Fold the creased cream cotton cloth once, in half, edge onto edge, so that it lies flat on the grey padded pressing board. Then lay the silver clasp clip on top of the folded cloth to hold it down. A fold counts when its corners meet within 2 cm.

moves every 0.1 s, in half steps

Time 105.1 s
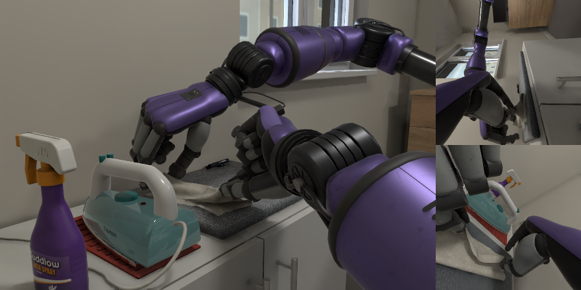C512 R464566458462592514425479437012t526555717i527609719m511576630r483570615l462569604e613486545 L506561432434548558453534418000t526430716i530408717m511421610r482425598l462427589e593568265

R511496491
R510496494
R509498495
R507498496
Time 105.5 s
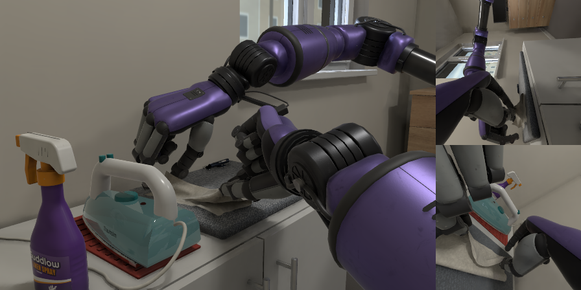C512 R466566456463592514425479437012t526555717i527609719m511576630r483570615l462569604e614486545 L506561432434548558453534418000t526430716i530408717m511421610r482425598l461427589e593568265

hold
hold
hold
R504498500500492500500t501502500i500499500
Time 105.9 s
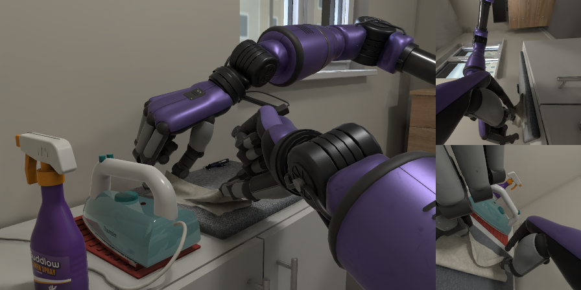C512 R467565456463592514425480437012t526555717i527609719m511576630r483570615l462569604e614486545 L506561432434548558453534418000t526430716i530408717m511421609r482425598l461427589e593568265

R509496500500484500500t501505499i501495499m500500497r499501497l501500498
R511494503500480500500t500502500i500498500m500500499r499500500l501500500
R513492502498478501500t501506499i501494499m500500496r500501497l501500498
R511492503497476499500t500499500i499500500m500500501r500500501l500500501
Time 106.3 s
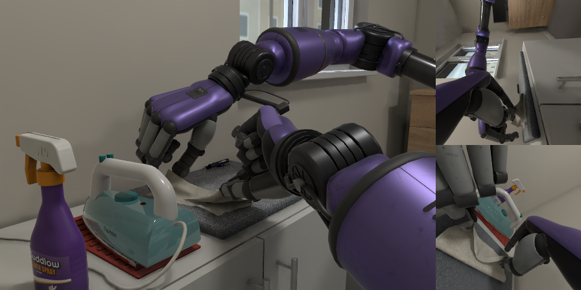C512 R468565456461591510435480427006t527559717i528606719m511576628r482570614l463569603e615490549 L506561432434548558453534418000t526430716i530408717m511421609r482425598l461427589e593568265

R509492504497476499500t500506498i500493498m500500498r500501497l500500498
R509494504497476499500t499498500i499501500m500500503r500500502l500500502
R511494503497476499500t500505499i501495499m500500498r500500498l501500498
R507494505497480499500t500496501i500504501m500500502r500500502l501500502
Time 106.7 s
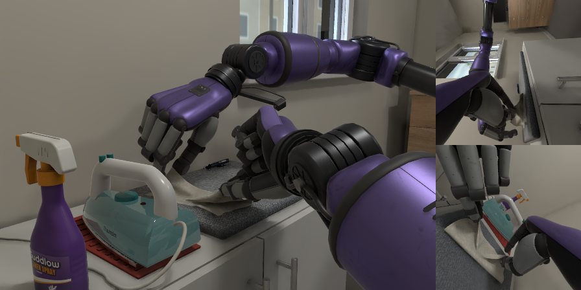C512 R469564456459591503450480416002t527561716i528603718m511576628r483571614l463569603e614499554 L506561432434548558453534418000t526430716i530408717m511421609r482425598l461427589e593568264

R508496502498482497500t501505499i501495499m500500498r500500498l501500498
R507496501499486498500t500498502i499502502m499500503r500500503l500500502
R505496502497488499500t500502500i500498500m500500501r500500501l500500501
Rt501512497i502489496m500500496r500501496l500501497
